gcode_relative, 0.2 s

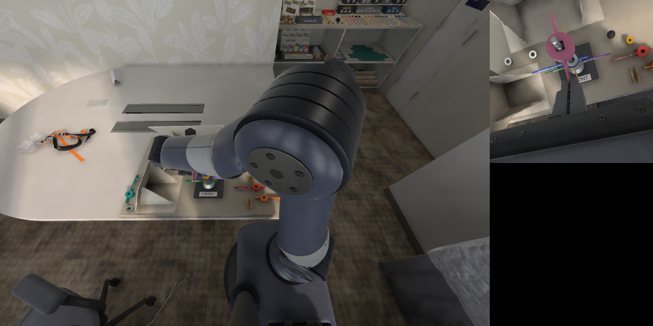R 346 342 302, 42 0 -91, 0 -100 0, 2. Base. Head 0 56. Camera 11 155 818, 56 0 -83, 0 -100 0

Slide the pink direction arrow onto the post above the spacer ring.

G91 G1 X-0.9 Y-0.5 Z-4.7 A0.0 B0.0 C0.0 S0.0
